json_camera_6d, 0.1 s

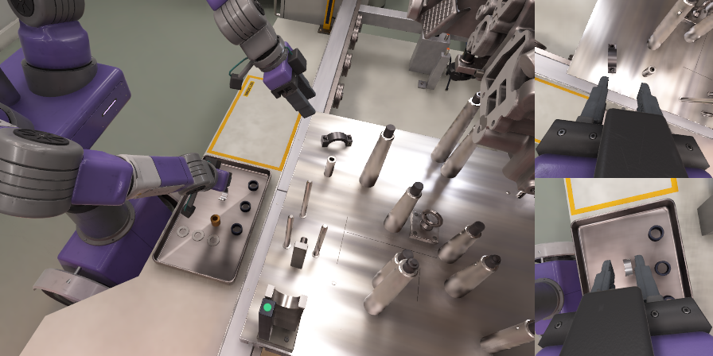R -126 3 919, 15 5 99, 95 26 -15, 32. L 84 -161 729, 58 51 63, -9 81 -58, 44. Camera 852, 2 -58 -81
{"right": {"position": [-0.126, 0.003, 0.919], "rotation": [0.260, -0.966, 0.007, 0.955, 0.255, -0.153], "gripper": 0.032}, "left": {"position": [0.084, -0.161, 0.729], "rotation": [0.807, -0.286, -0.517, -0.087, 0.809, -0.582], "gripper": 0.044}}

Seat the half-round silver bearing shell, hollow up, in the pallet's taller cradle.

{"right": {"position": [-0.125, 0.015, 0.943], "rotation": [0.247, -0.969, 0.001, 0.957, 0.244, -0.154], "gripper": 0.032}, "left": {"position": [0.084, -0.161, 0.729], "rotation": [0.807, -0.286, -0.516, -0.086, 0.808, -0.582], "gripper": 0.044}}
